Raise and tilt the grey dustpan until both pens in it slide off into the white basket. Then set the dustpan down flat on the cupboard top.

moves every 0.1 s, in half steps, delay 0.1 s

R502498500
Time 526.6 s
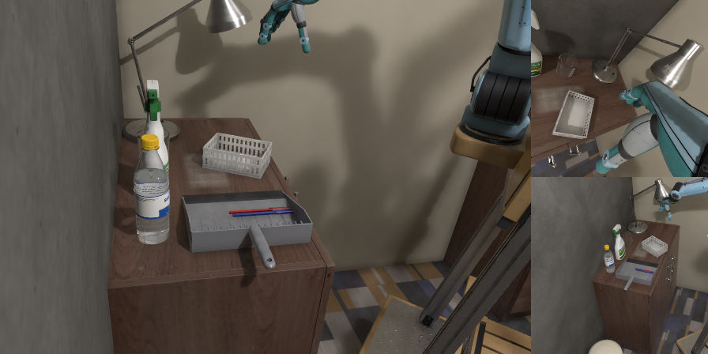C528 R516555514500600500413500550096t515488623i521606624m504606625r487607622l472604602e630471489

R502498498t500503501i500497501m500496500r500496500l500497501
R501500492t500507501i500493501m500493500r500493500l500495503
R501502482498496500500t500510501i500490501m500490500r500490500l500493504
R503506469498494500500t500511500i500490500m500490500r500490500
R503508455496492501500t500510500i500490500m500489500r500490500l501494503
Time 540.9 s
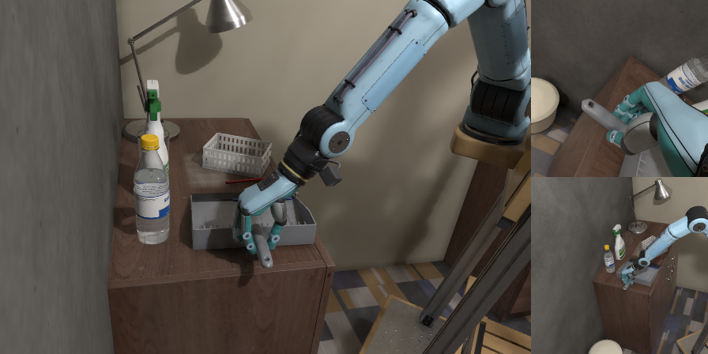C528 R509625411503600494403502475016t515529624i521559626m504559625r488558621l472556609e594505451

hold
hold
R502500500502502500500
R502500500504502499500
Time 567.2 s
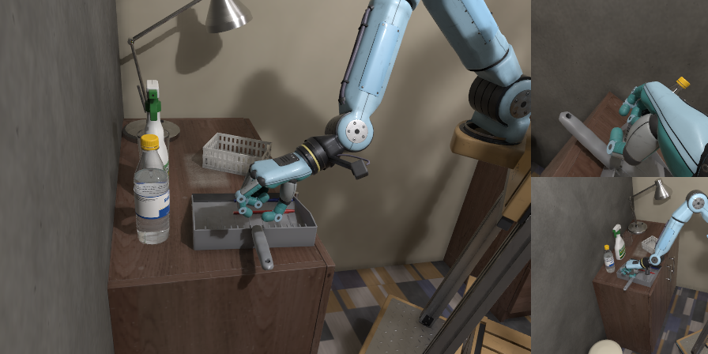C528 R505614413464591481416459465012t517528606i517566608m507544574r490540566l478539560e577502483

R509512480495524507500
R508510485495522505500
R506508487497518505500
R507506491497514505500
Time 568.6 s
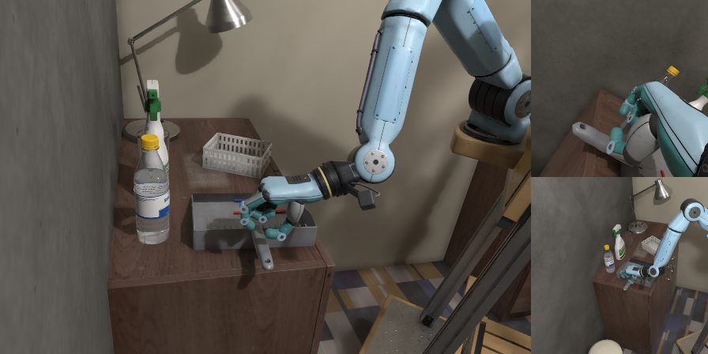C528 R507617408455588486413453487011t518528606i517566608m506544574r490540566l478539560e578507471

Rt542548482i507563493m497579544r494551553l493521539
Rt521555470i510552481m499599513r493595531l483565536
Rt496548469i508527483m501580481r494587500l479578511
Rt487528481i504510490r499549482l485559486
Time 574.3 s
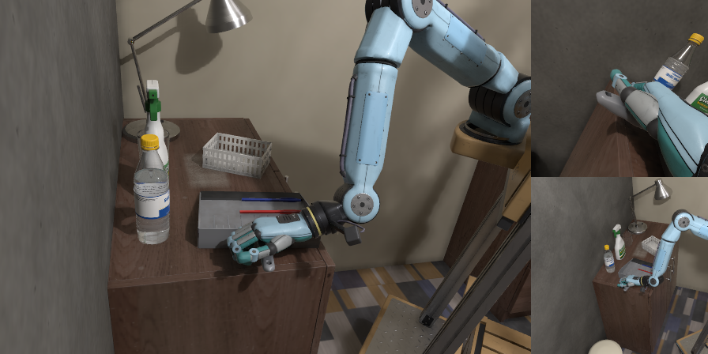C528 R505638406457587475412454493000t564596579i522568599m505570603r487564598l470559585e566525469

Ri500508504m500511505r500511505l499507504
Ri500504502m500506504
hold
Rm500501501l500501500
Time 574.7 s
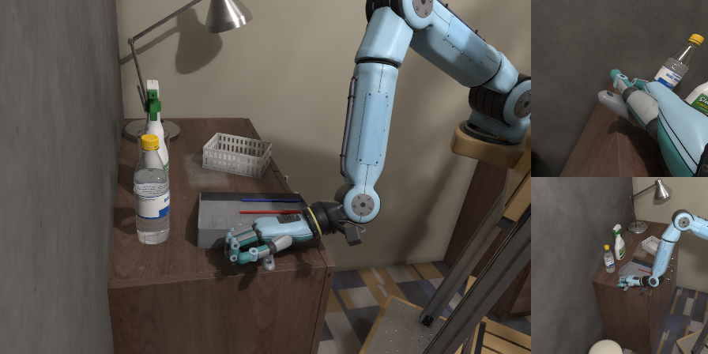C528 R506637406457587476412454493000t565596580i523580605m505584611r487578606l468568591e566525469

R500498502t500499500
hold
R502496502
hold
R506494501
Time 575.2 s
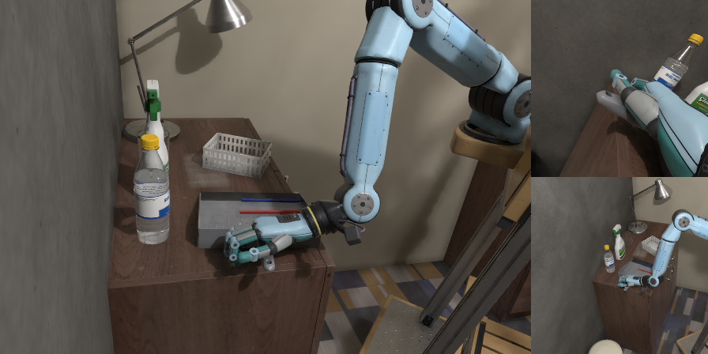C528 R506637406457587476412454493000t564595580i523581605m505584611r487578606l468568591e566525469

R508494501
R511494502
R512494502t500501500
R512494502
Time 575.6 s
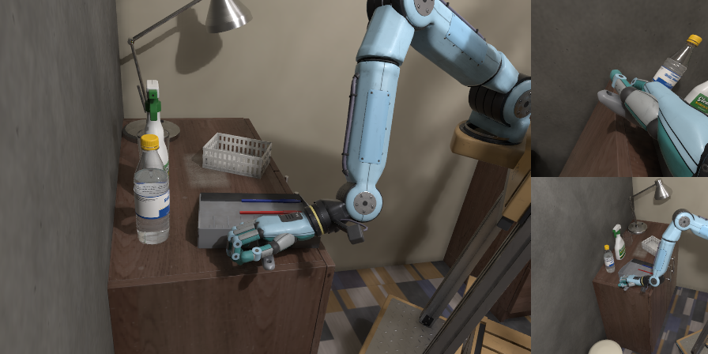C528 R507637406457587476412454493000t565595580i523581605m505584611r487578606l468568591e567524469

R514494502
R515496504
R517498503
R515500504
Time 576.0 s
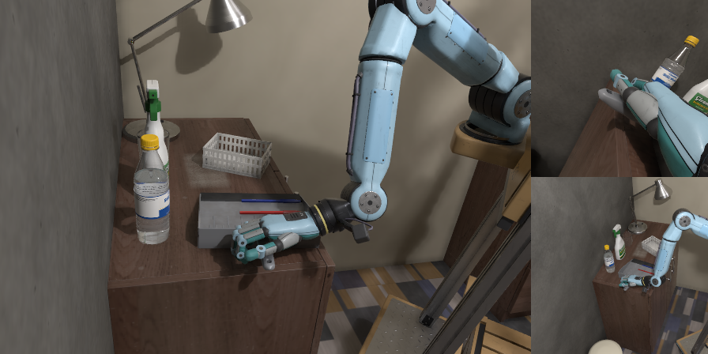C528 R509636407456587476412454493000t564596580i523581605m505584611r487578606l468568591e567523469

R512500502
R511502502
hold
R506502501
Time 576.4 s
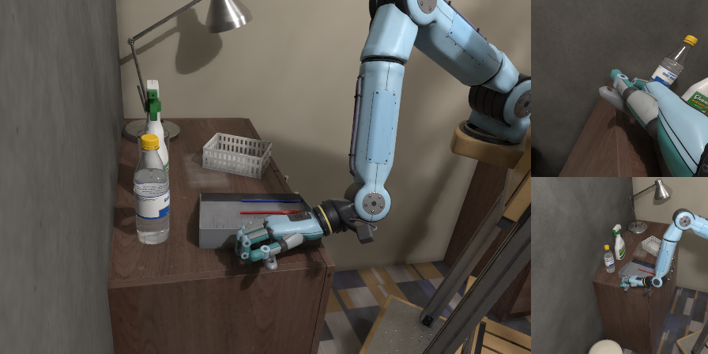C528 R511637407456587476412454493000t564596580i523581605m505584611r487578606l468569591e568523469

hold
Rt501499500
hold
Rt500499500
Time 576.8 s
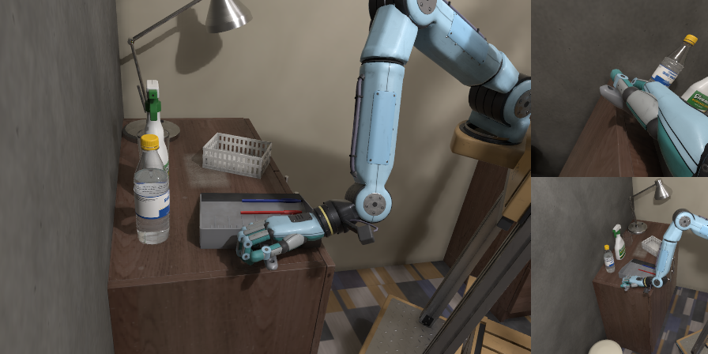C528 R511637407456587476412454493000t564596579i523581605m505584611r487578606l468569591e568523469

hold
hold
Ri500490495m500490495r500490495
Ri500487493m500486492r501486492
Ri499488492m500487492r501487492
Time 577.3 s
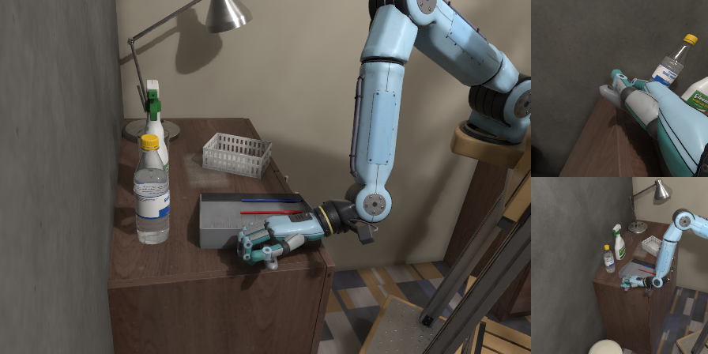C528 R511637407456587475412454493000t563596579i523575602m505578608r487572603l468569591e568523469

Ri499489491m500488490r500489491
Ri500491491m500490490r500490490
Ri500501502m500491489r500492489
Rm500492489r500494489
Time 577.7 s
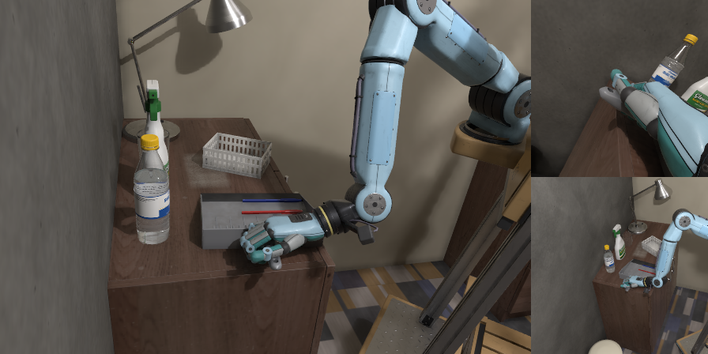C528 R511637407456587475412454493000t564596579i522562593m505562595r488557590l468569591e568523469

Ri500505504m500493489r500500501
Ri500498498m500499499r500499499l501495496
Rm500499498r500499498
Ri500496497m500499498r500499498l500495497
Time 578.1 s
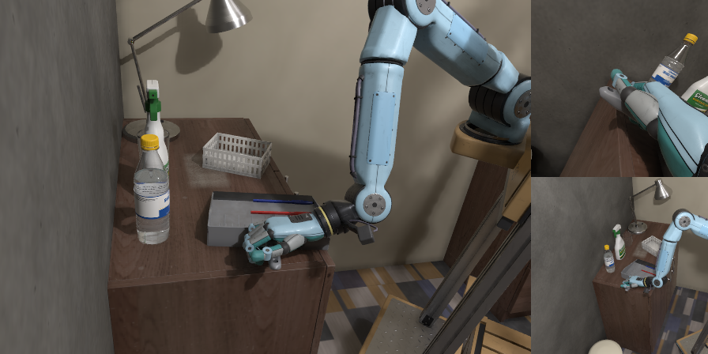C528 R511637407456586475412454493000t564596578i522565596m505556589r488554586l469566589e567523469

Ri500496496r500498497l500496498
Ri500496496m500498496r500498496l500496497
Ri500496496m500498496l501496497
Ri500497496m500498496r500498497
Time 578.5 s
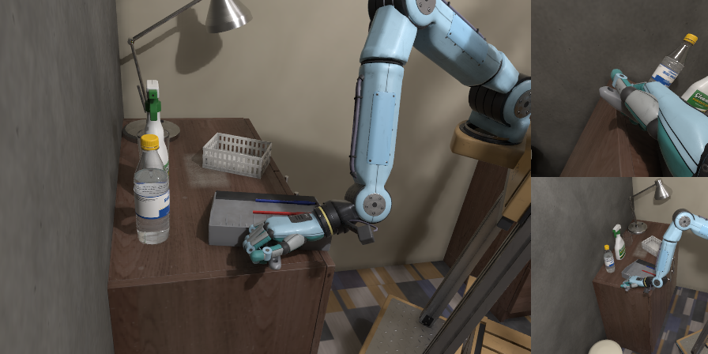C528 R511637407456586475412454493000t564596578i522560591m505554587r488551584l469560585e567523469

Ri500497497m500498496r500498497
R500496500i500497497m500498496l500498499
R498496500i500497497r500499497
R498496500m500498496r500499497
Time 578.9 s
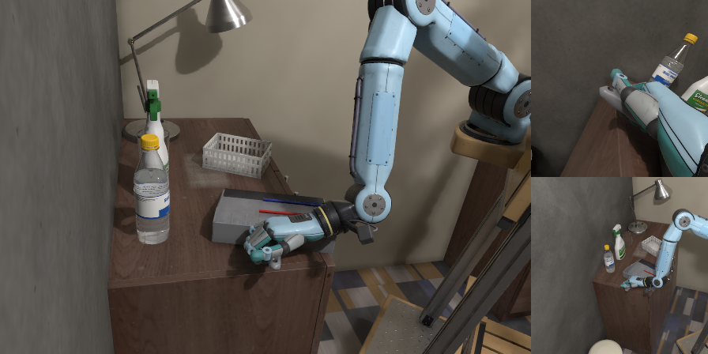C528 R511637407456586475412454494000t564596578i523557589m505551585r488549582l470557583e567523469

R498496500i499497497r500499497l500499499
R498496500m500498496r500499497l500499499
R498496500i500497497r500499497l500499499
R496496501m500498496r500499497l500499499
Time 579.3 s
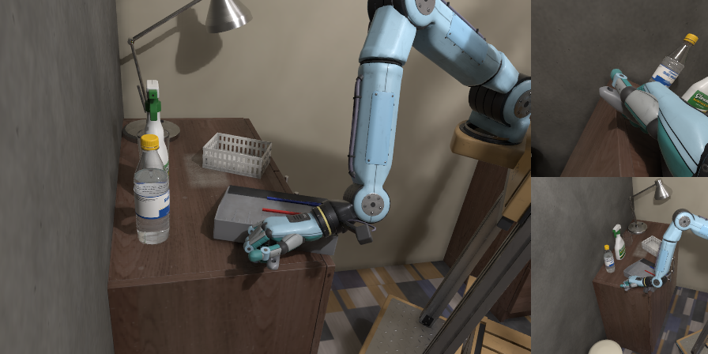C528 R510637407456586475412454494000t564596578i521556588m505549583r488547579l470556582e567523469

R496494499i501498497r500499497l500499499
Ri500498497m500499496r500499497
R498494498i500498497m500499496r500499497l500499499
Ri500498497m500499496r500499497
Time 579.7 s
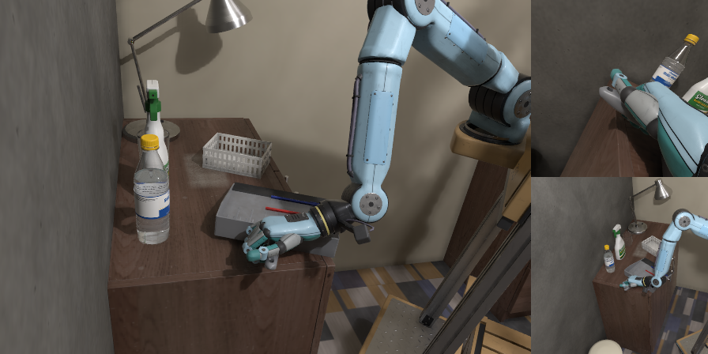C528 R509637407456586475412453494000t564596578i522554587m505547581r488545577l470555581e567524469

R498496500i500498497m500499496r500499497l501499499
Ri500498497m500499496r500499497l501499499
Ri500498497m500499496r500499497
Ri500498497m500499496r500499497l500499499
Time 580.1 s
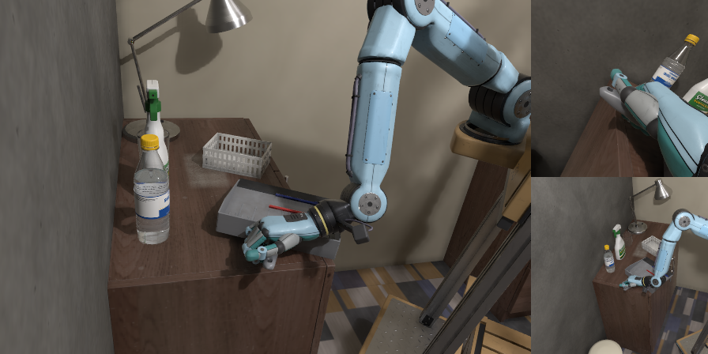C528 R509637407456586475412453494000t564596578i522552586m505546579r488543575l471554580e567524469

Ri500498497m500499496r500499497l500499499
Ri500498496m500499496r500499497l500499499
Rm500499496r500499497l500499499
Ri500498496l500499499
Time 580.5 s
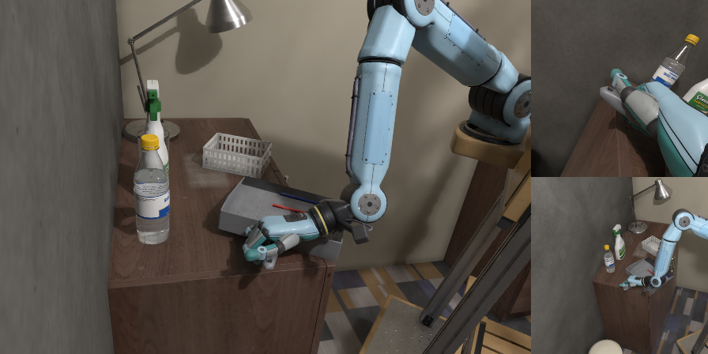C528 R509637407456586475412453494000t564596578i522550584m505544578r488541572l471553579e567524469

Rm500499496r500500497l500499499
Rr500500497l500499499
Ri500498496m500499496l500499499
Rr500500497l500499499
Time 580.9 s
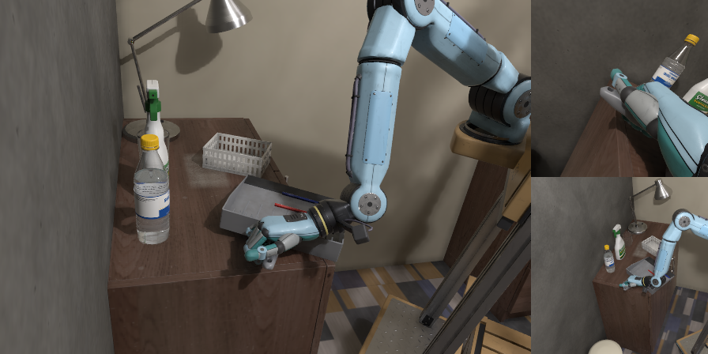C528 R509637407456586475412453494000t564596578i522549583m505543577r488540571l471551577e567524469

Rm500499496l500499499
Ri500498496r500500497l500499499
Rm500499496l500499499
Rr500500497l500499499
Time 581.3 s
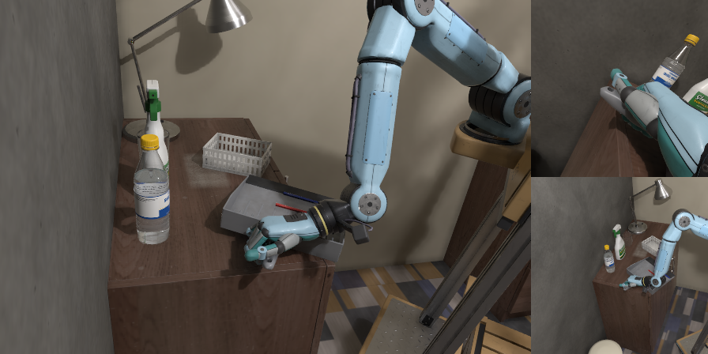C528 R509637407456586475412453494000t564596578i522548582m505543576r488540570l471550576e567524469

Rm500499496l500499499
Ri500498496r500500497l500499499
R502494502l500499499
Rm500499496l500499499
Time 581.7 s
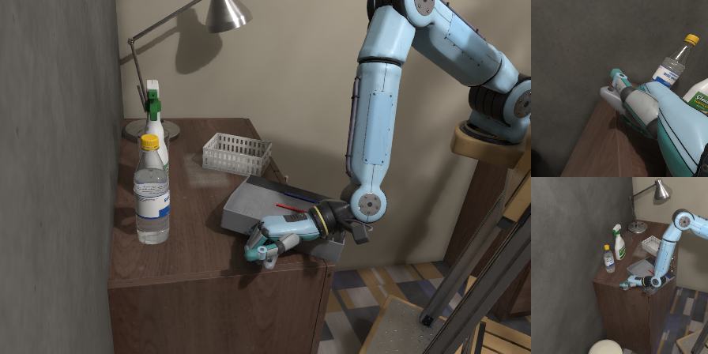C528 R509637407456586475412453494000t564596578i522547582m505542576r489539570l471549575e567524469

Rr500500497l500499499
Rl500499499
Rm500500496l500499499
Rr500500497l500499499
Rl500499499
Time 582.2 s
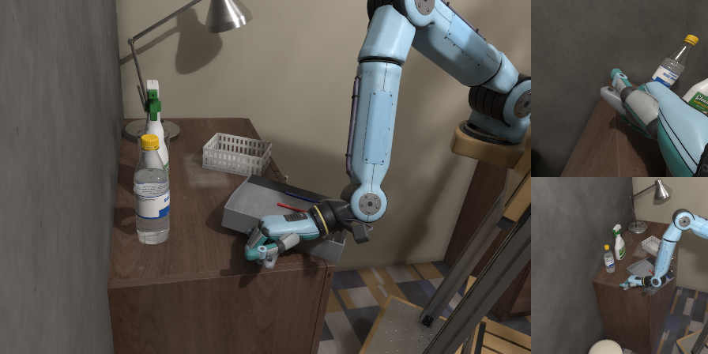C528 R509637407456586475412453494000t565596578i522546581m505542575r489539570l471548574e567523469

Rl500499499
R502494502l500499499
R502490502502498498500l500499499
R502488502502496498500l500499498
R502486502504494497500r500500496
R502484500504492497500
